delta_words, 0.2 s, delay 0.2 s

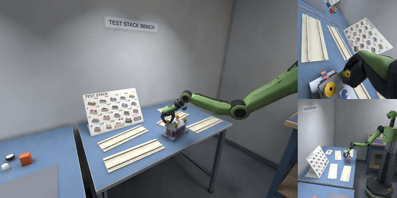R 132 448 830, 4 99 14, -96 0 28, 18, tips 13 28 124, 24 60 125, 7 63 125, -10 40 61. Base. Camera 559, 0 32 95, 100 -1 0

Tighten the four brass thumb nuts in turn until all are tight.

R right 2 up 1 away 3 tipnear 10 cw 17 tipleft 5 close 16t507538482i497485493m498479489r500500497 B500500500
